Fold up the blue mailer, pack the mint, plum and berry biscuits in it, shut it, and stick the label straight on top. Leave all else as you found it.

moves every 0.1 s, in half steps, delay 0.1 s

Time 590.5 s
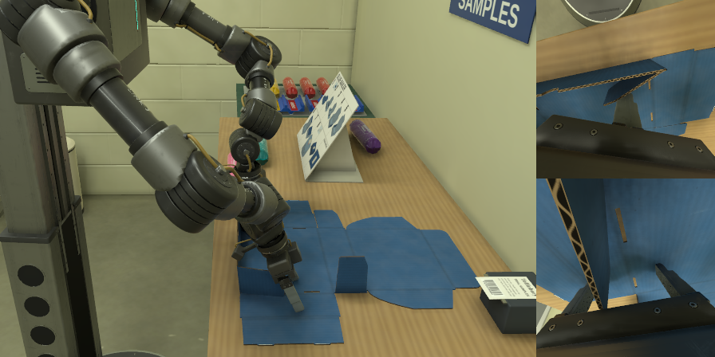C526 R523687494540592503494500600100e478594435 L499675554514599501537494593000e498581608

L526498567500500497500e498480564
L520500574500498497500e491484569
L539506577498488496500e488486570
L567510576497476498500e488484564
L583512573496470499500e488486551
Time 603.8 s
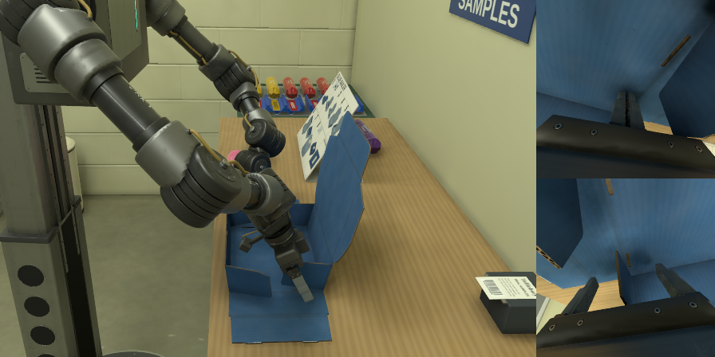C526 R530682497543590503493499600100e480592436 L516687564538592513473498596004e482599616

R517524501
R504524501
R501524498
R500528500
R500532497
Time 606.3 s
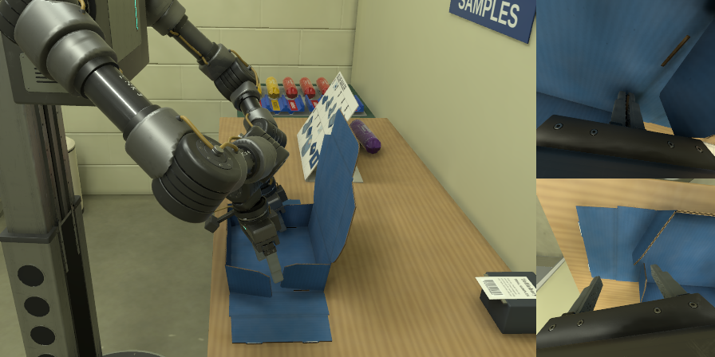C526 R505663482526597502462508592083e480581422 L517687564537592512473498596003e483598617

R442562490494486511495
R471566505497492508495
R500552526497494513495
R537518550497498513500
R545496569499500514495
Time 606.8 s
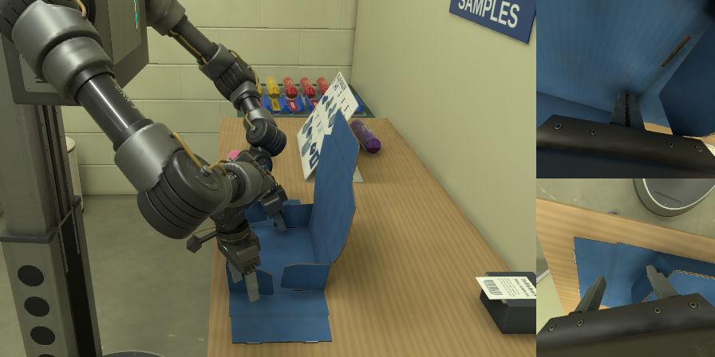C526 R496676483516599502452506588071e475588422 L517687564537592512472498596003e483598617

R531498578498500516500e552496589
R512500578498500516495e552486589
R493502576499500514500e548478584
R479502565500500510495e535482568
R472504555499500507500e518496555
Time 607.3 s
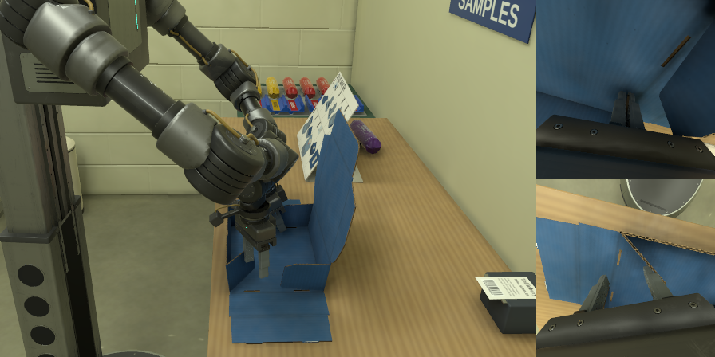C526 R499675503503600500452501588056e488586444 L517687564537592512472498596003e483598617

R467506542499500504495e509500537
R465506531e508498529
R472504519502500501495e505498517
R484504510
R511502493502500501495
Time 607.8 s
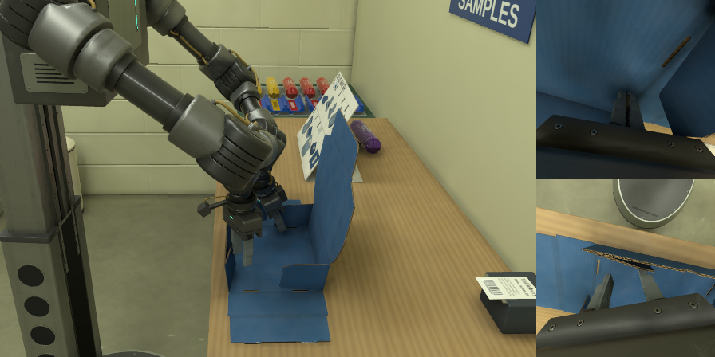C526 R491676511502600500452500588045e491585454 L517687564537592512473498596003e483598617

R536500477
R551498458498500499495
R546498447500500497500
R536500432501500493495
R529500421501502488500
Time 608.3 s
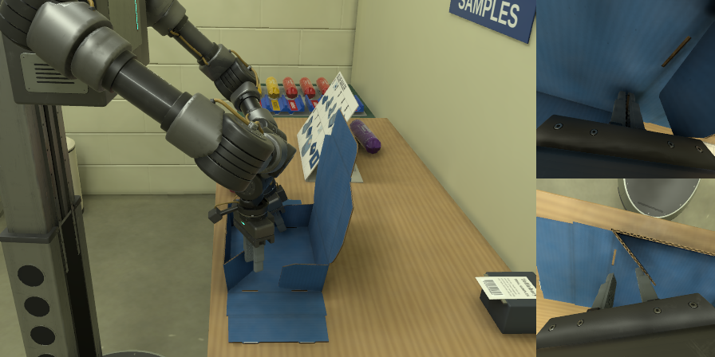C526 R499675502503600500452501588030e492582448 L517687564537592512473498596003e483598617

R534506412503510487495
R543510409503520490500
R550514407502526494495
R553514407503526500500
R553514407502526504495
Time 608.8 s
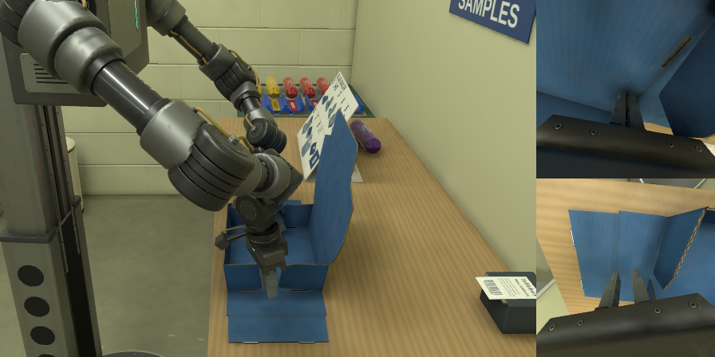C526 R509677479512599501466503594020e485580427 L517687564537592512473498596003e483598617

R552512408501524508500
R552518411500522513495
R547526420502520514500
R537538440500516510497
R524544463499510507500
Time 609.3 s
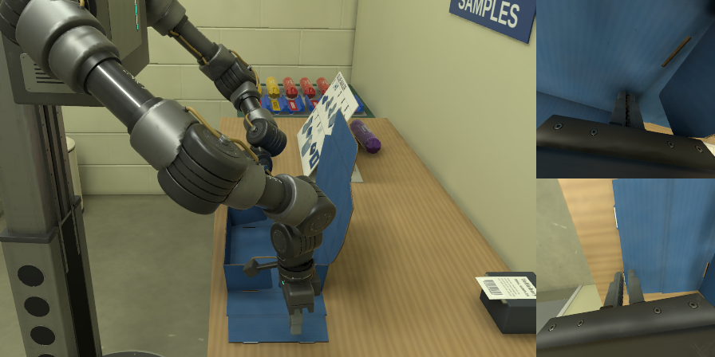C526 R521682455503600501486500599004e483577421 L517687564537592512473498596003e483598617

R512530484500504503497
hold
R503502502498500499500
R503502502
hold
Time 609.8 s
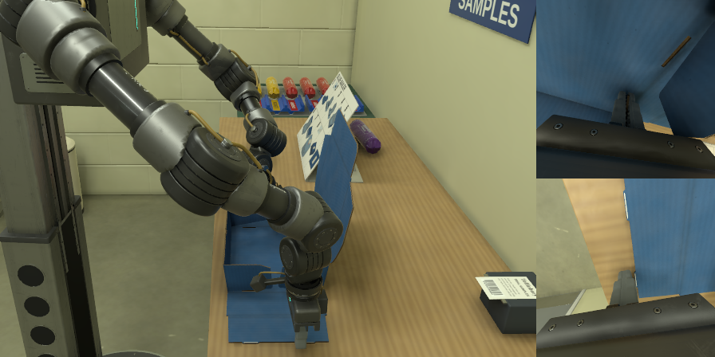C526 R523686452501600500489500599000e483580424 L517687564537592512473498596003e483598617

hold
hold
R506502502
R508504503
hold
hold
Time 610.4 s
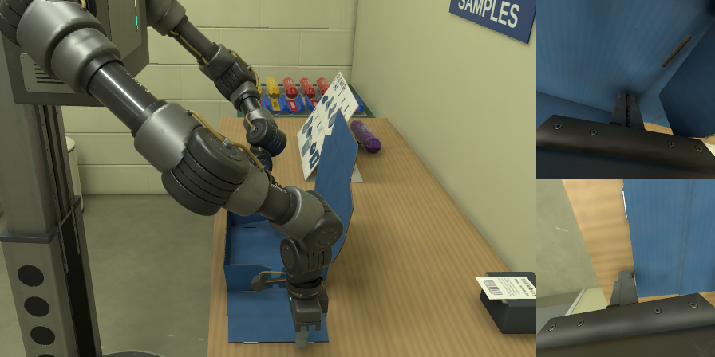C526 R524687453501600500489500599000e483580425 L517687564537592512473498596003e483598617

hold
R497508498499502502500
R491512495499504502500
R493512499e497500498
R499510504
R503506515
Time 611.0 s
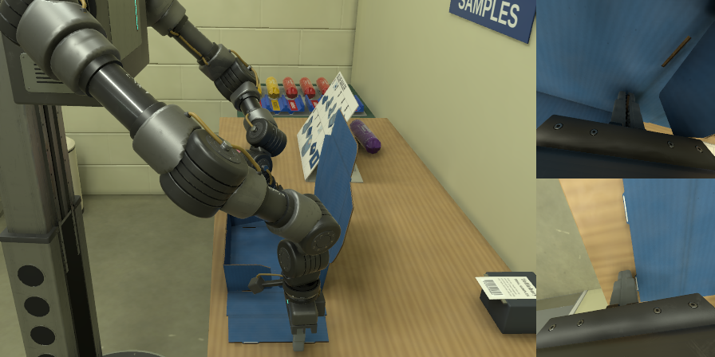C526 R522688452501600500490500600000e483581424 L517687564537592512473498596003e483598617

R501504521501500498500
R502504517501500486500
R502502514502500471500
R502500514506500464500
R502500514506502464500
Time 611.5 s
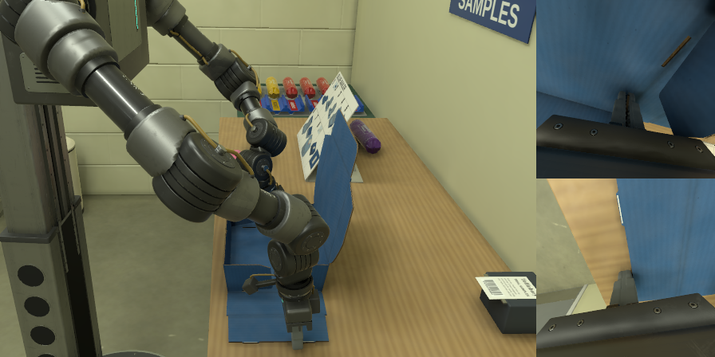C526 R522688454512599499491502600000e479581420 L517687564537592512473498596003e483598617

R502496514509512476500 L503518502
R499490514513520490500
R500480516520516498500e484488475
R501470518527506501500
R502466527534496502500
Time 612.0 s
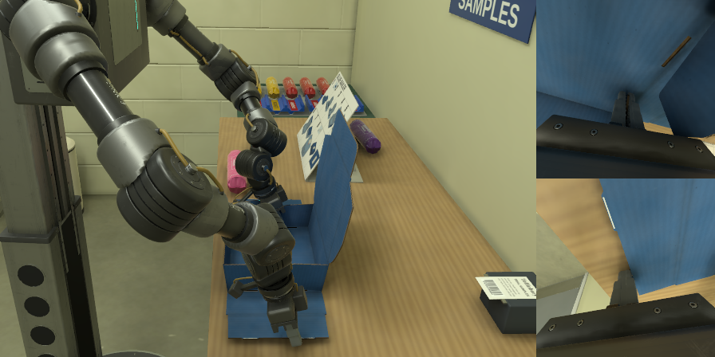C526 R521686454530595503503496600000e470582410 L517687564537592512473498596003e483598617

R501466534537490501500
R500468546534488502500
R501476554528488504500
R500488558521490506500
R499496556513492506500 L503518500
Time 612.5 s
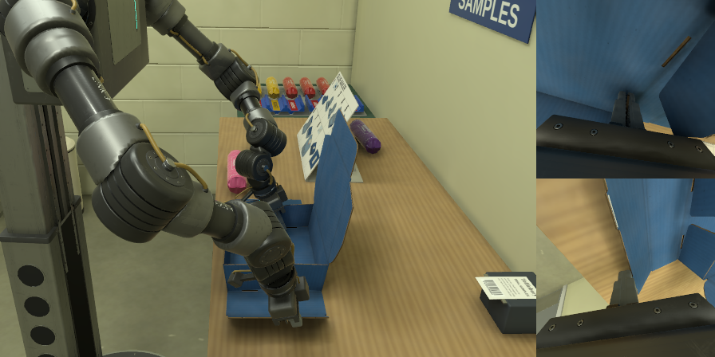C526 R521677460529591530498469595000e466578403 L517687564537592513473498596003e483598617

R501492534
R504484518502500501512
R504476511
R504468511502500497533
R503464515505502494500
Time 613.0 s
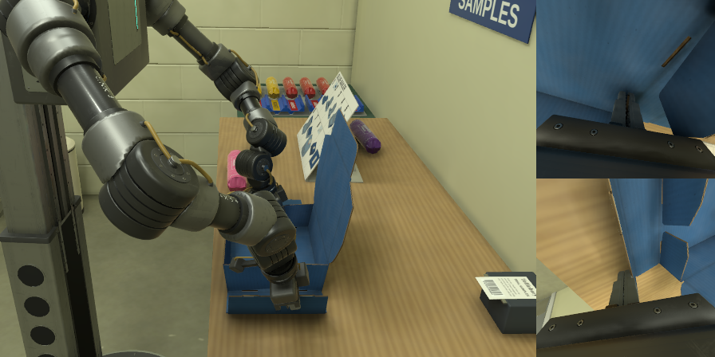C526 R521673467526590535496464593007e467577404 L517687564537592512473498596003e483598617

R504464521509504492533e491488483
R504470531513504490500
R502478540514504488526
R500492548519506489500
R499504556523506490508
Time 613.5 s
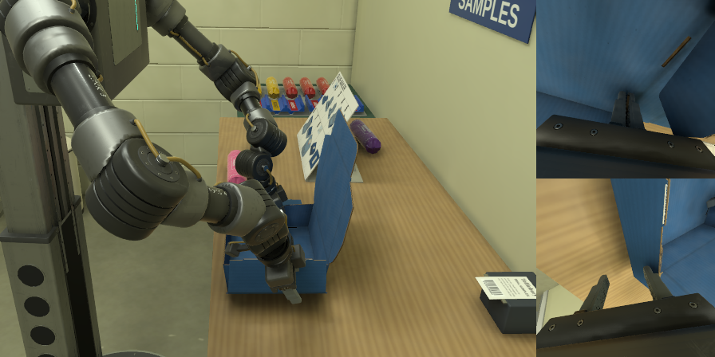C526 R521664473534584541496457590068e464576400 L517687564537592513473498596003e483599617

R499510563523506490500
R500512568520506490495
R499516566515504494500
R500518561510500497480e508530532
R499522553
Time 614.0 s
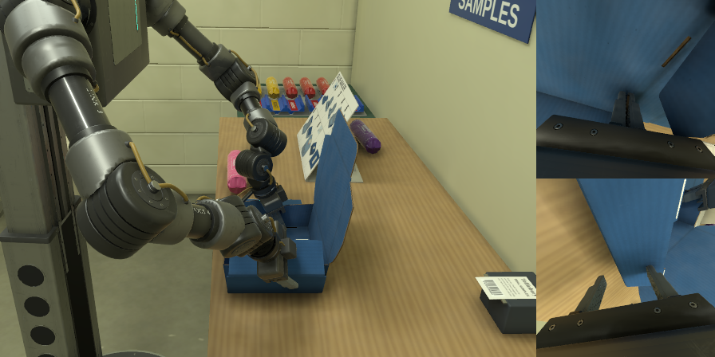C526 R520665489544572554497441581071e459586404 L517687564537592513473498596003e483599617

R500524546499498502490
R501526528489498501500
R500526516479500501495
R501526508469500501500
R502526504466500501500
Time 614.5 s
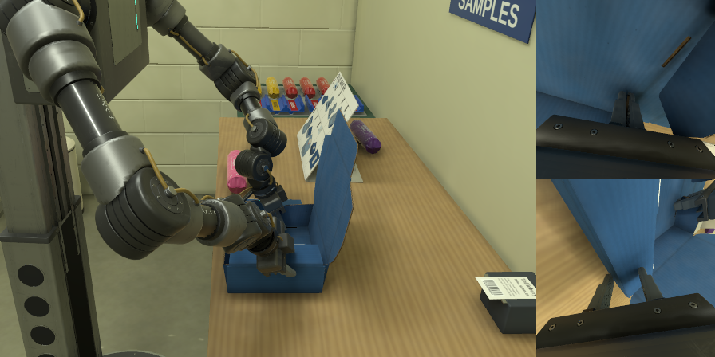C526 R520669499545574551496445583043e463591412 L517687564537592513473498596003e483598617

R503518500476500501500
hold
R502510497
R502510497497498500500
hold
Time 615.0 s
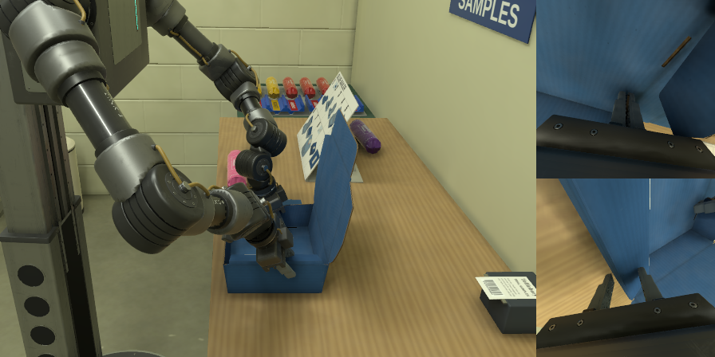C526 R519672500545580539496458591043e467592416 L517687564537592513473498596003e483598617

hold
R502518497482500501495
R502524497466500501490e532502540
R502530497459500501500e538504552
R502540494458500502488e534512560
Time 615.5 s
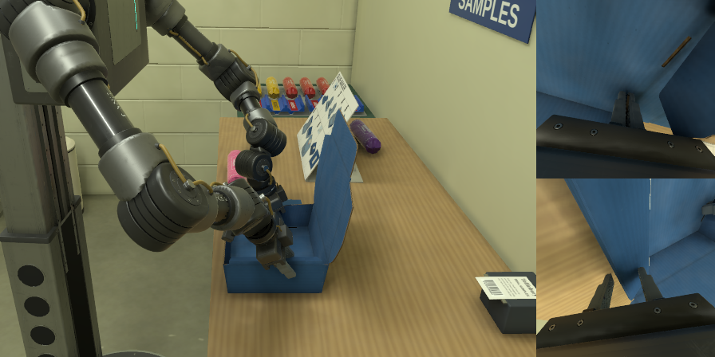C526 R520672500546583531495467594043e470591419 L517687564537592513473498596003e483598617

R503550490458500502500
R503562490462500503500
R503572487469500504493
R508506499499500502490 L508506499500500503500
hold
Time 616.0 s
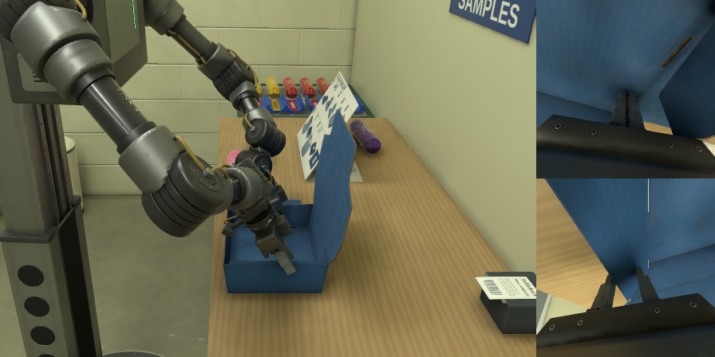C526 R520672501549587509496492600036e475593430 L517687564537592513473498596003e483598616

R512506501
R503506502497500500490 L498506499498500499500
Re505494507 L496506499498500499504
hold
hold
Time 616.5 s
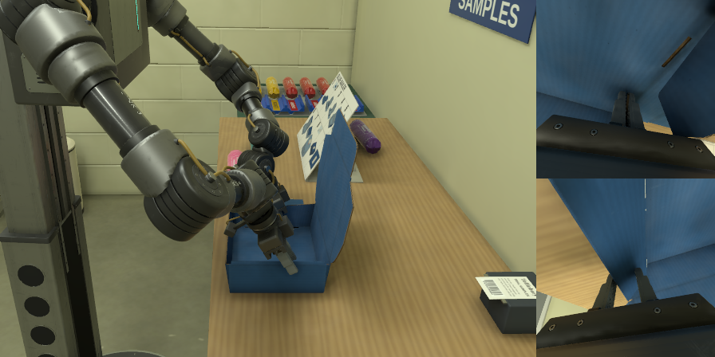C526 R521672500548587511496490599033e475593429 L518687564537592514473497596003e483598616

R502504501500500500490 L500506497
hold
hold
hold
R502504504502498501490
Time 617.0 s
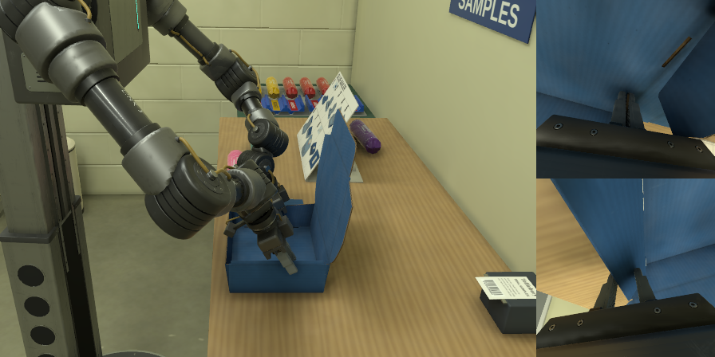C526 R521672500548587510496490599030e475593429 L518687564537592514473497596003e483598616

hold
hold
hold
hold
R500506500499500504514 L500512497
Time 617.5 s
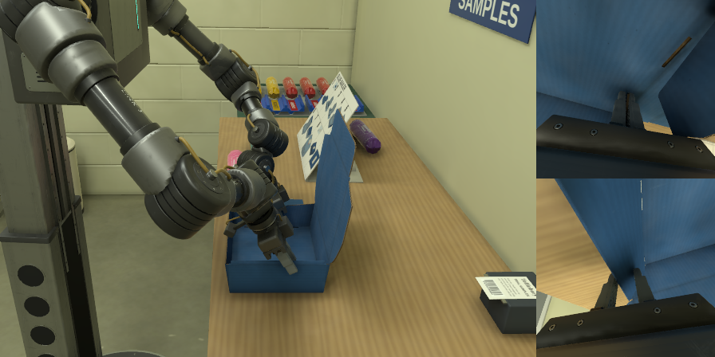C526 R521673500548587511496490599028e475593429 L518687564537592514473497596003e483598616

R501506496499498507500 L500516497
R501506496501498506500
R500506497
L500516497
hold
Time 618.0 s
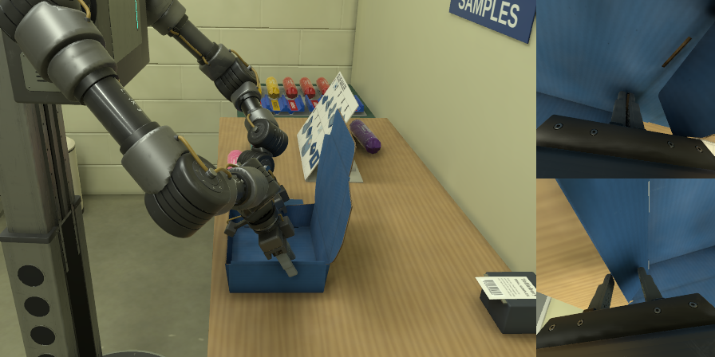C526 R520673500545588512496489599043e475593429 L518687564537592514473497596003e483598616

hold
R502504494
R502504494499500502500
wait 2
R504506495499500502496
R502508494
R502512494499500502493
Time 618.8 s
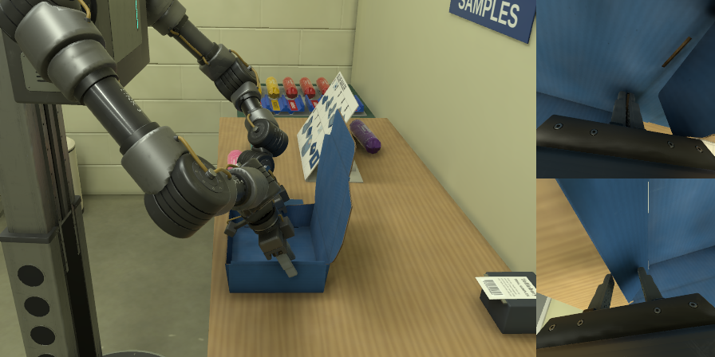C526 R520673500545589512496489599040e475593429 L518687564537592514473497596003e483598616

R503516490497500500500
R503518490494500501500
R503520490492500501500
R503524490492500501500
R503528490492500501496
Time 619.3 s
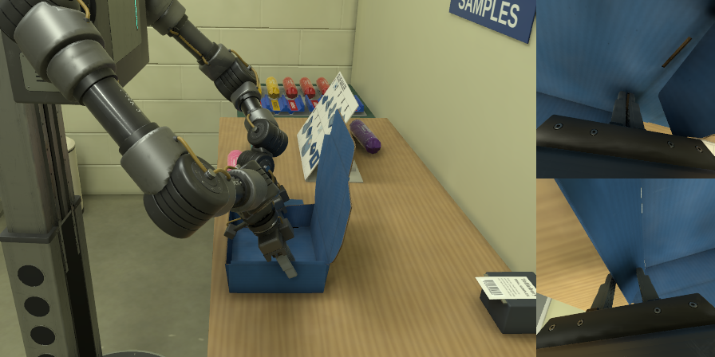C526 R520674500545589510496491599037e475593429 L518687564537592514473497596003e483598615

R503528490490500503500
R503530487489500501500
R503532490489500501500
R501532488489500501500
R503534487490500503500
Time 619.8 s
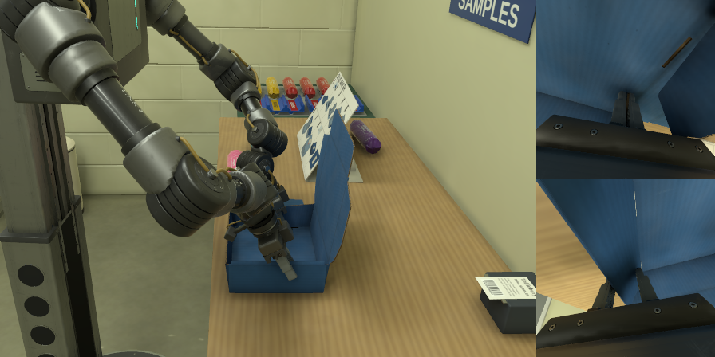C526 R520677500546588507495495600034e475594432 L518687564538592514473497596003e483598615

R503534487
R501532486492500504500
R501532486
R502532484
R502526484493502502500
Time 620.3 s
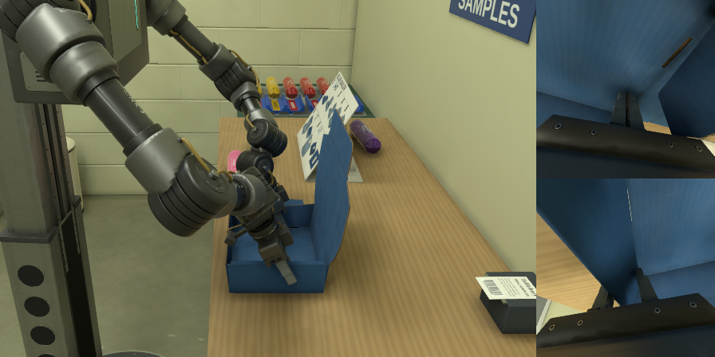C526 R520680500546589505495497600034e475595434 L518687564538592513473497596003e483598616

R502520484
hold
hold
hold
hold
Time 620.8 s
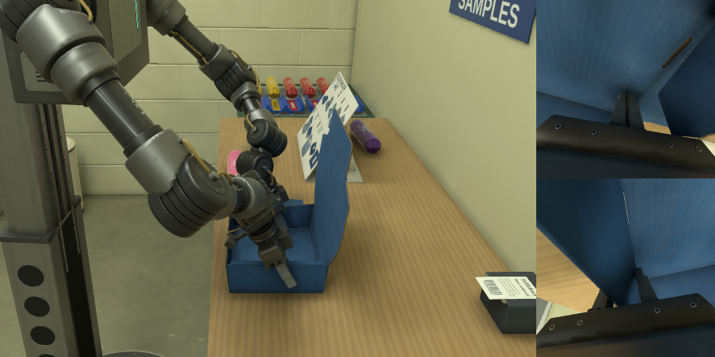C526 R520682500546589504496498600034e475596435 L518687564538592513473497596003e483598616

hold
hold
hold
R502512491497500500487
R503514490497500500475
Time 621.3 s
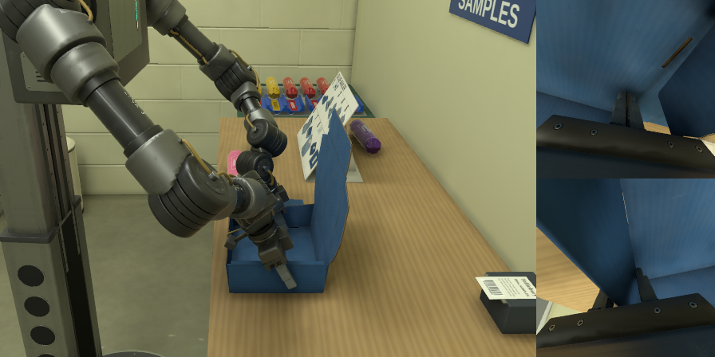C526 R520682499545589503496499600033e475596435 L518687564538592513473497596003e483598616

R503512487
R504508485e505494497
R503504492
R504504495
R504508495
